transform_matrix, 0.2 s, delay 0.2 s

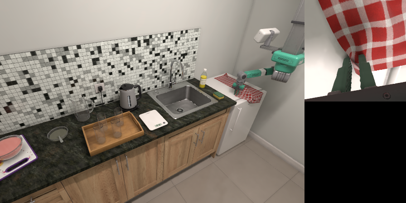R 327 -7 863, 0 0 -100, -95 -33 0, 14. Base. Camera -566 1566 1837, 72 -41 -57, -50 -87 -1
matrix: 0.327 -0.945 -0.001 0.327 -0.945 -0.327 0.000 -0.007 0.000 0.001 -1.000 0.863; gripper: 0.014
base: 0.000 0.000 0.000

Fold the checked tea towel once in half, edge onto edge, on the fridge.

matrix: 0.327 -0.945 -0.002 0.318 -0.945 -0.327 0.003 -0.010 -0.003 0.001 -1.000 0.862; gripper: 0.002
